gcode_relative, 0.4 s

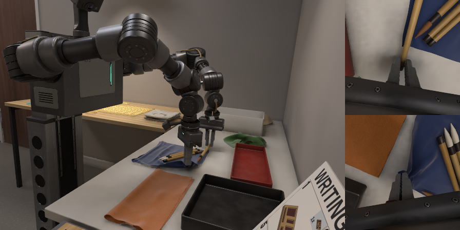R 540 -18 820, -1 0 -100, -67 74 1, 2. L 560 246 809, 0 0 -100, -100 0 0, 11. Base. Camera 769 -762 1161, -36 91 -22, 92 38 5

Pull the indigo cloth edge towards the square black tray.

T1 G91 G1 X8.1 Y-9.0 Z-5.9 A0.0 B-0.4 C11.9 S0.9
T2 G91 G1 X3.7 Y10.7 Z3.2 A0.0 B0.0 C0.0 S6.1
